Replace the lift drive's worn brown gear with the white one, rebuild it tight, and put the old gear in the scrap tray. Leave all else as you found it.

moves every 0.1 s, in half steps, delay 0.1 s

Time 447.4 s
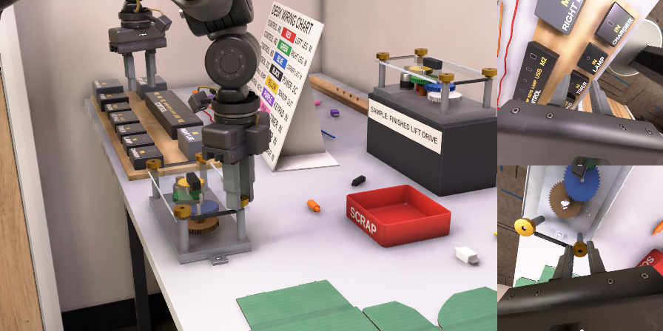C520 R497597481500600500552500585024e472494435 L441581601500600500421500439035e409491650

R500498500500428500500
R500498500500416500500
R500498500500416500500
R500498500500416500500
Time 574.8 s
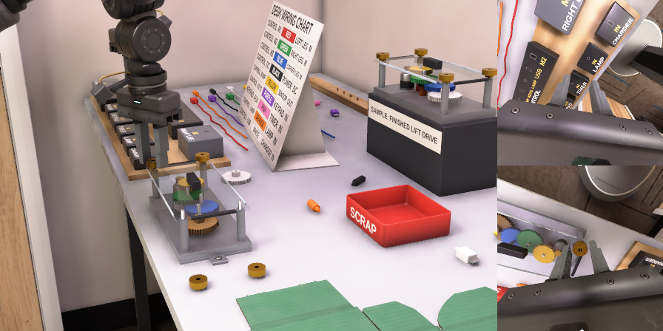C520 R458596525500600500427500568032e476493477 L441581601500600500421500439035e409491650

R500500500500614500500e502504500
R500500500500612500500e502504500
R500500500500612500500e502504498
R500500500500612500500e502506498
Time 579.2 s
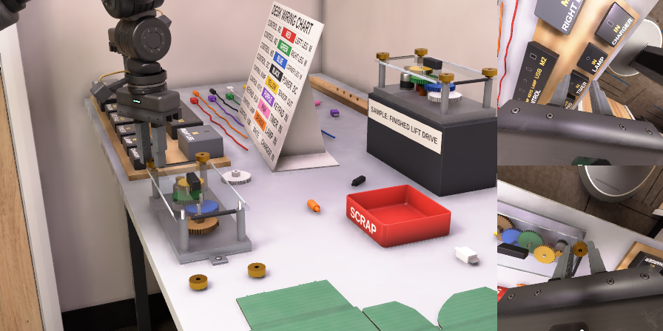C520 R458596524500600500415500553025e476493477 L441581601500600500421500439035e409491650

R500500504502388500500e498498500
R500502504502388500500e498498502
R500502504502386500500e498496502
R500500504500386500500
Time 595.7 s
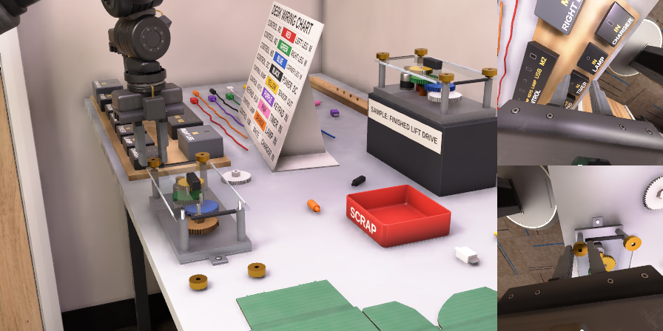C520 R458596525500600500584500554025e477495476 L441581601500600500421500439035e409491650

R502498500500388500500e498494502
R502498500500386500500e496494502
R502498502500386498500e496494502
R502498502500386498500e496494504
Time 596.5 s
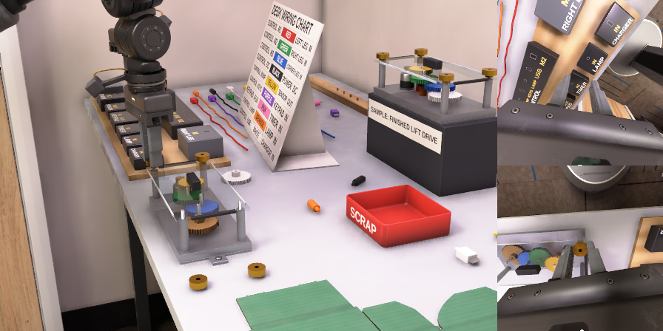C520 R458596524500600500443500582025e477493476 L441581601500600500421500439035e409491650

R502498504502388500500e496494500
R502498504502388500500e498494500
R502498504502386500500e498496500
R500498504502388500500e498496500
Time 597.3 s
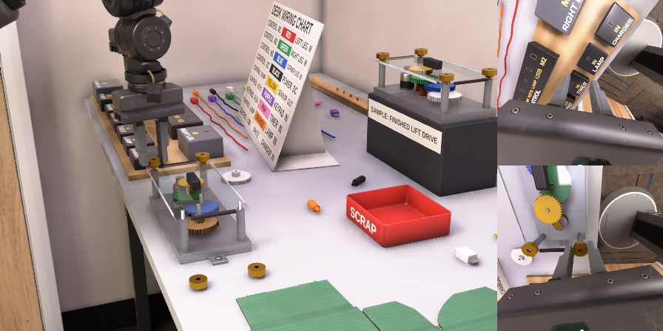C520 R458596524500600500420500440025e476491477 L441581601500600500421500439035e410491650

R500500504500388500500e496496500
R500500504500392500500e498496500
R500500502500408500500e500496500
R500500502500434502500e500496500
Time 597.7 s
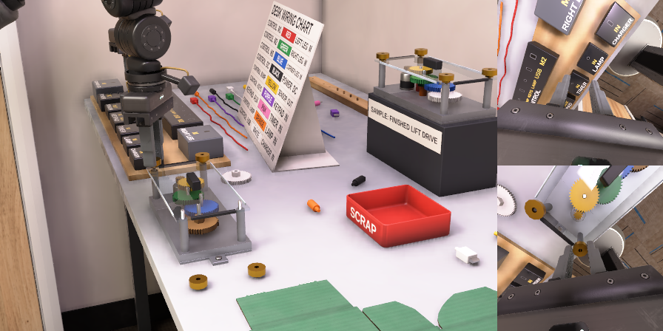C520 R458596524500600500486500401025e475490477 L441581601500600500421500439035e409491650

R500500502500464502500
R500500502500486500500
hold
hold
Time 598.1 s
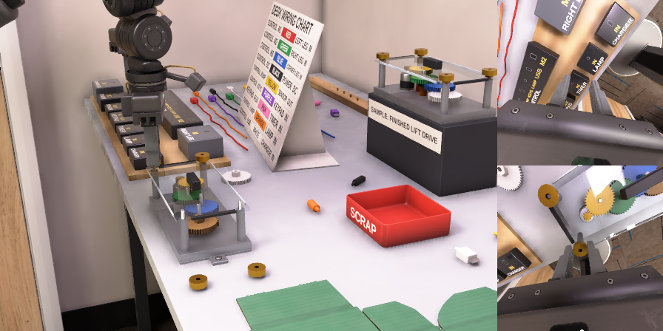C520 R458596525500600499509499400025e475490478 L441581601500600500421500439035e409491650

hold
R500498502
R500496502
R500492502
R500490502
R498490502
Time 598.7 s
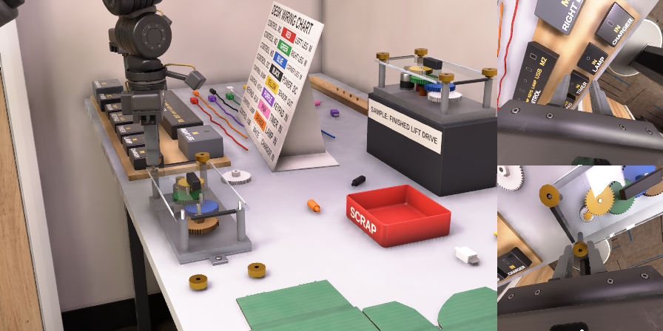C520 R458595525500600499509499400025e475489478 L441581601500600500421500439035e409491650

R498490502
R500490500
R500490498
R500490498
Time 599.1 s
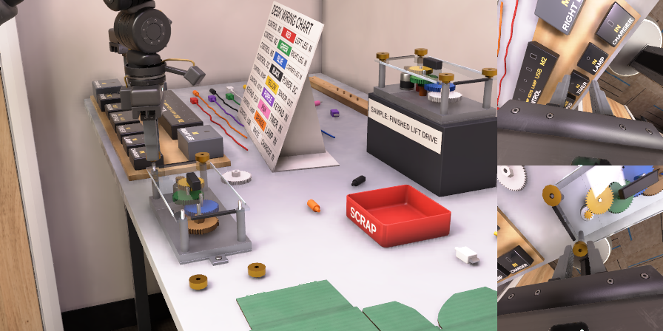C520 R458593525500600500509500400025e474488477 L441581601500600500421500439035e409491650

R498492500
hold
R500498500
hold
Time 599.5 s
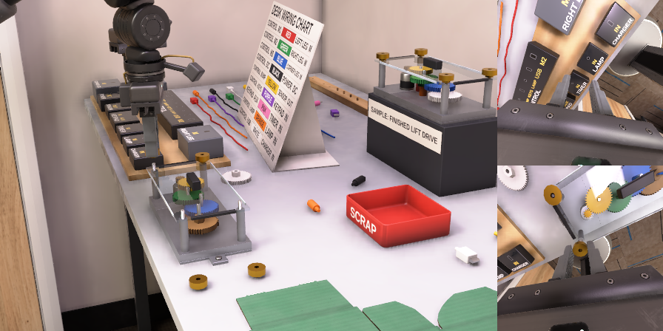C520 R458591525500600500509500400025e473487476 L441581601500600500421500439035e409491650

hold
hold
R498500504500506500500
R497500508500514500500
R493500513500524500500
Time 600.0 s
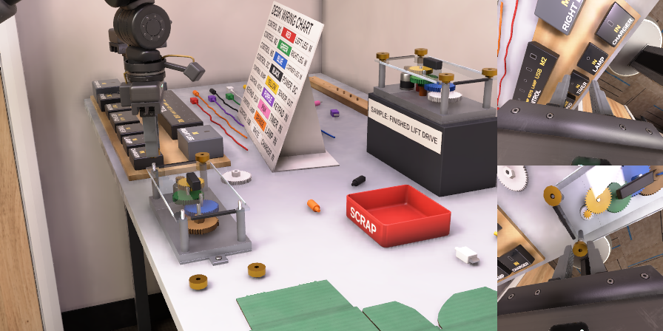C520 R458591525500600500508500400025e473487476 L441581601500600500421500439035e409491650

R491500517500532500500
R492500521502534500500
R494500521502534500500
R494500521500534500500
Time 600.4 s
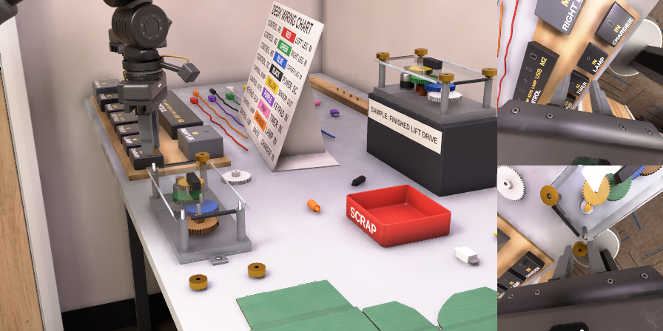C520 R456592528500600500487500401025e473488480 L441581601500600500421500439035e409491650

R493500519500534500500
R494500521500534500500e494498523
R494500521500534500500
R494500521500534500500
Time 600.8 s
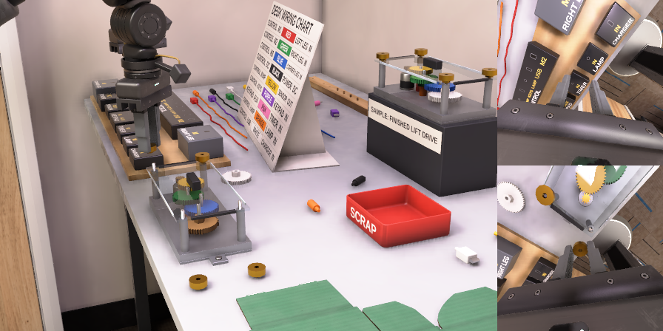C520 R455592533500600500463500407025e473488484 L441581601500600500421500439035e409491650

R492502521500534500500
R493504519500534500500
R493506519500534500500
R495512516500534500500
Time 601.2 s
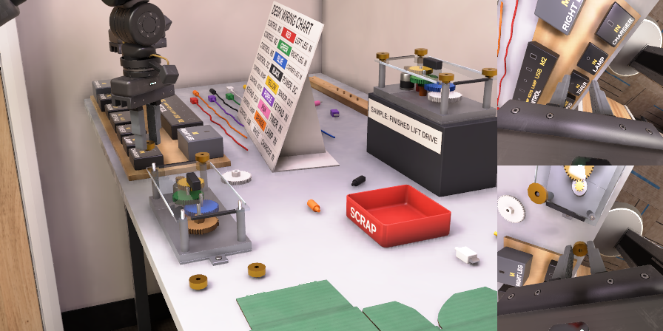C520 R454592537500600500442500419025e472489488 L441581601500600500421500439035e409491650

R495518512500534500500
R497522510502534500500
R497524508502534500500
R499522508500534500500
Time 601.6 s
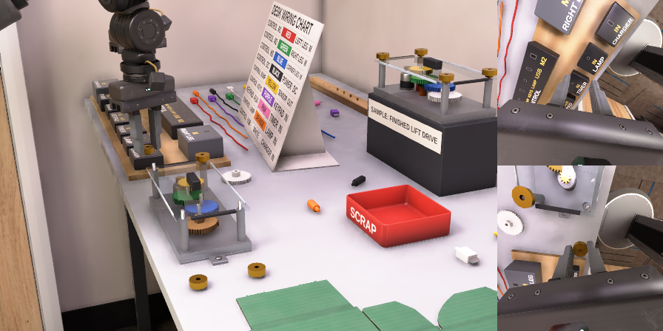C520 R453596540500600500423500436025e473493491 L441581601500600500421500439035e409491650

R497522508500534500500e502514520
R497522510500534498500e499514518
R497526508500532498500e501522518
R494540506500520500500e507536517
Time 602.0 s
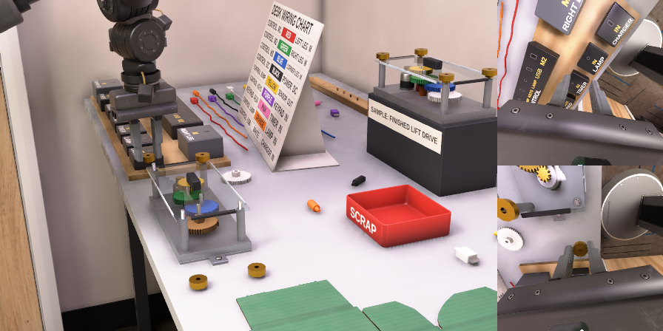C520 R452600542500600500410500456025e474496495 L441581601500600500421500439035e410491650

R496552504500508500500e510544519
R496554502500502500500e509544517
R500542500e507534511
R500522500e504516504
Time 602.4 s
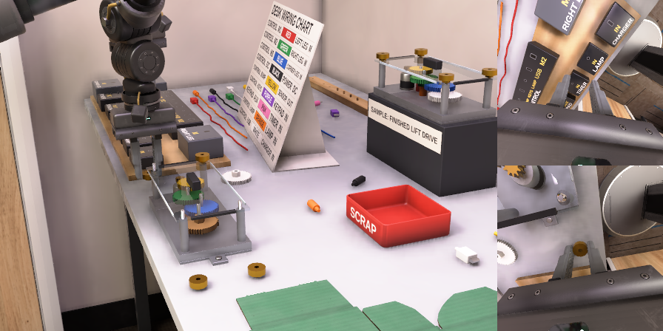C520 R452610542500600500406500465025e475505499 L441581601500600500421500439035e409491650

hold
hold
hold
hold
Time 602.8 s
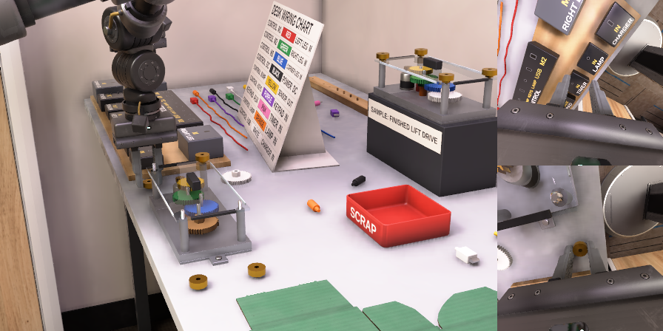C520 R452613543500600500406500465025e476507499 L441581601500600500421500439035e409491650

hold
R500502500
R500506500
R500506500
R500506500
R500506500
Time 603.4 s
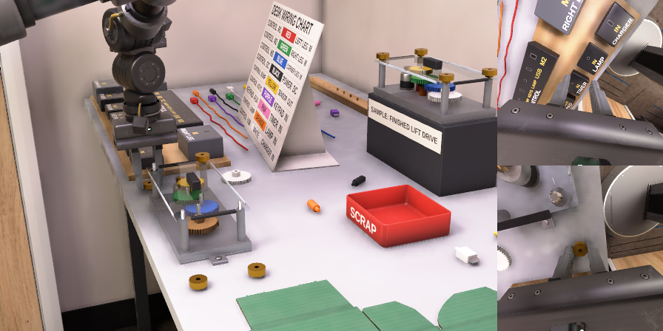C520 R452614543500600500406500465025e476508500 L441581601500600500421500439035e409491650

R500506500
R500506500
R500500500
hold
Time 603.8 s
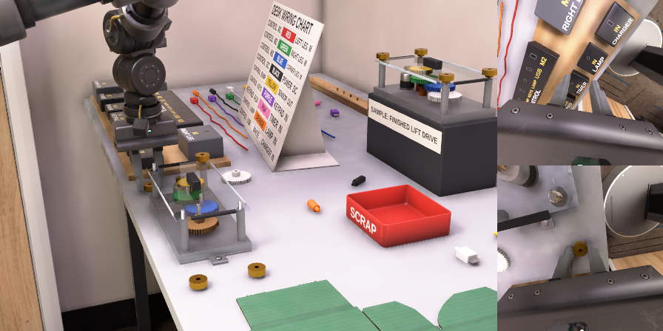C520 R452615543500600500406500465025e476508500 L441581601500600500421500439035e409491650

hold
hold
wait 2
R500500500500500500515
R500500500500500500513
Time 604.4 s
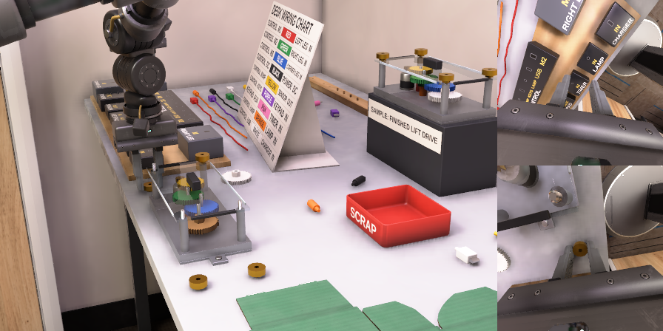C520 R452615543500600500406500465025e476508500 L441581601500600500421500439035e409491650

hold
hold
R500496500
R500486500
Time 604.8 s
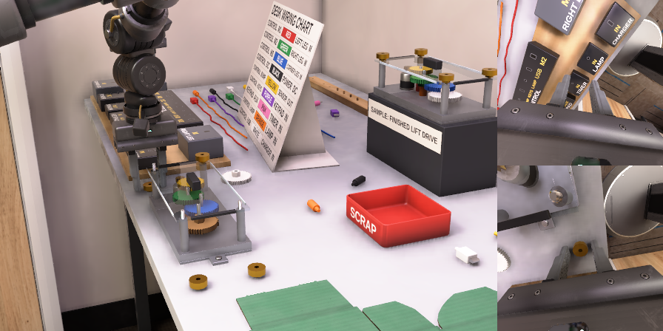C520 R452614543500600500406500465038e476508500 L441581601500600500421500439035e409491650

R500472500
R500456500
R500448498500514500500
R502452496500546500500
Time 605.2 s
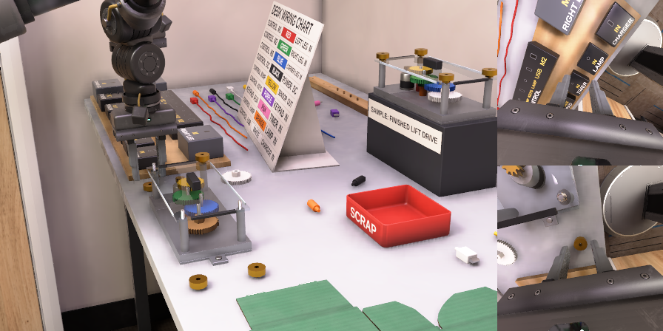C520 R452608543500600500406500466038e475504498 L441581601500600500421500439035e409491650

R504458496500574502500
R508460495500586502500
R508460497500586500500e495474482
R508462495498586500500e493472485
